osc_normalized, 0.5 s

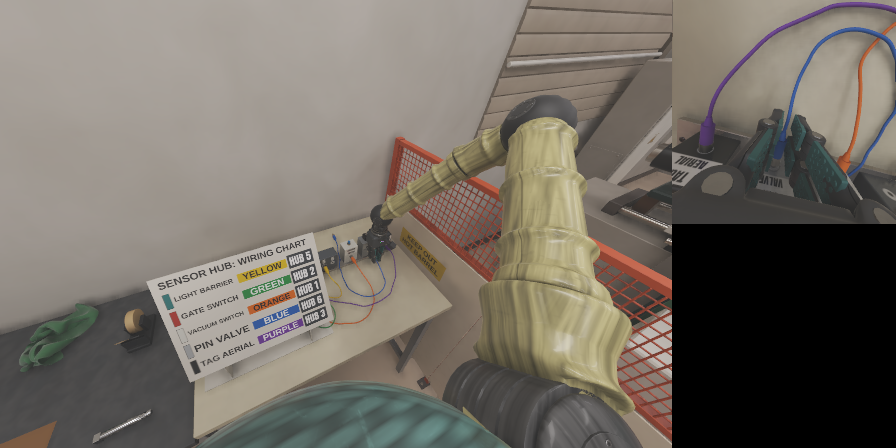R 656 -470 921, 1 0 -100, 1 100 0, 13. Base. Camera 126 -36 1676, 69 -32 -65, -42 -91 0

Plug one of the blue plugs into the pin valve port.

[0.071, 0.005, -0.004, 0.000, 0.000, 0.000, 0.87, 0.000, 0.000, 0.000]
